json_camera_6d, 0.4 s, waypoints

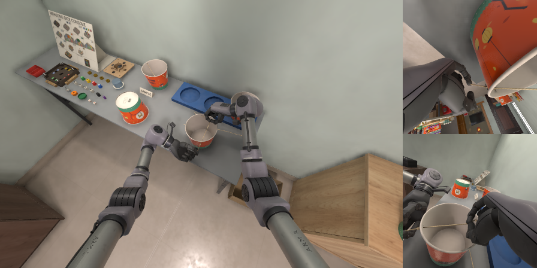R 41 -63 755, -40 53 74, -76 -65 6, 0, tips 13 42 108, 21 48 110, 5 45 62, -12 43 56, -28 40 51. L -17 93 740, 93 22 -31, -12 -60 -79, 5, tips 16 -32 109, 22 -61 109, 5 -44 74, -11 -40 66, -27 -38 60. Base. Head 0 62. Camera 1596, 0 -47 -88
{"right": {"position": [0.041, -0.063, 0.755], "rotation": [-0.518, 0.538, -0.665, -0.756, -0.652, 0.061], "gripper": 0.000, "thumb": [0.013, 0.042, 0.108], "index": [0.021, 0.048, 0.110], "middle": [0.005, 0.045, 0.062], "ring": [-0.012, 0.043, 0.056], "little": [-0.028, 0.040, 0.051]}, "left": {"position": [-0.017, 0.093, 0.740], "rotation": [0.355, -0.773, 0.526, -0.124, -0.597, -0.793], "gripper": 0.005, "thumb": [0.016, -0.032, 0.109], "index": [0.022, -0.061, 0.109], "middle": [0.005, -0.044, 0.074], "ring": [-0.011, -0.040, 0.066], "little": [-0.027, -0.038, 0.060]}, "base": [0.000, 0.000, 0.000], "head": [0.001, 1.083]}

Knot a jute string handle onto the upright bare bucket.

{"right": {"position": [0.044, -0.073, 0.753], "rotation": [-0.519, 0.540, -0.663, -0.755, -0.653, 0.060], "gripper": 0.000, "thumb": [0.016, 0.050, 0.104], "index": [0.020, 0.042, 0.105], "middle": [0.005, 0.044, 0.063], "ring": [-0.012, 0.043, 0.056], "little": [-0.028, 0.040, 0.051]}, "left": {"position": [-0.037, 0.098, 0.744], "rotation": [0.353, -0.768, 0.534, -0.120, -0.604, -0.788], "gripper": 0.006, "thumb": [0.015, -0.032, 0.108], "index": [0.022, -0.062, 0.111], "middle": [0.005, -0.044, 0.074], "ring": [-0.011, -0.040, 0.066], "little": [-0.028, -0.037, 0.060]}, "base": [0.000, 0.000, 0.000], "head": [0.002, 1.083]}
